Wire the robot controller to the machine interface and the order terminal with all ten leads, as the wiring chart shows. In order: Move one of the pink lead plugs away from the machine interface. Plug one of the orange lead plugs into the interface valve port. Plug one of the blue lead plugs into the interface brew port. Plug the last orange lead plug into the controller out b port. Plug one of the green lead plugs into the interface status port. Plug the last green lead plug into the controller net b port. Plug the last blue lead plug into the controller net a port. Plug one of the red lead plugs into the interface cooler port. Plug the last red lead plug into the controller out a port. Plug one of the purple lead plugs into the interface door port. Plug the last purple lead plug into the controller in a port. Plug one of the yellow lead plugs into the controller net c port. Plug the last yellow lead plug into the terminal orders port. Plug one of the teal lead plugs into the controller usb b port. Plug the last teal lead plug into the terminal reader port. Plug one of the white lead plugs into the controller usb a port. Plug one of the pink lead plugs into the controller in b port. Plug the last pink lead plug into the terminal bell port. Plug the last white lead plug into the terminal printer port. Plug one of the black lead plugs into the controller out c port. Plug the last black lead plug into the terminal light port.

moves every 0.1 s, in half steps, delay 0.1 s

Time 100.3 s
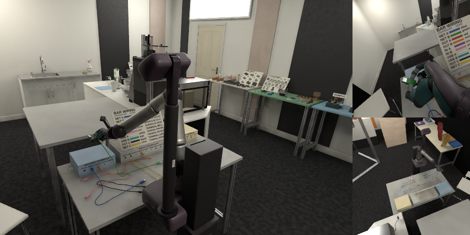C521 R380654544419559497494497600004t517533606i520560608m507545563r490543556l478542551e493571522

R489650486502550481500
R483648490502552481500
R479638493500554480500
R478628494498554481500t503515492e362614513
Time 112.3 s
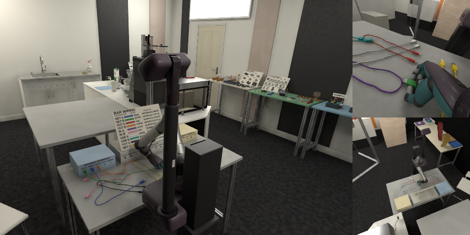C521 R482726603530588536576500435009t517527606i518559608m506543574r490540566l479539559e495620568

Ri501495500
Ri501494499
Rt500503499i500497498
Rt501510497i501492495m500500498r500500497l500500498
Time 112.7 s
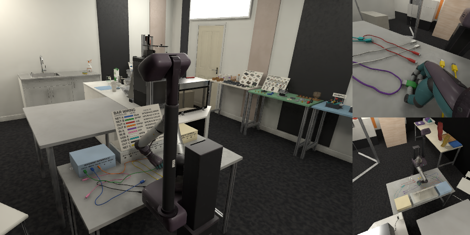C521 R482726603530588536576500435007t517527606i519554608m506543574r490540566l479539559e495620568

Rt502516494i503488491m500500497
R501496498t501516493i503485490r500500497l501500497
R501494498m500500497r500500497
R503486499t500514492m500500497r500500497l501501498
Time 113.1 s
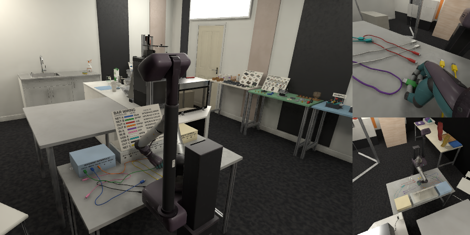C521 R481725603530588536576500435004t519531607i519557609m506543571r490540563l479539556e495619568

R503478499t500510494i502486492m500500497r500500497l500500498
R503472499t499505496i501490494m500500497r500500497l500500498
R501472498m500500497l500500498
R500474500i501490494m501500497r500501497l500501498
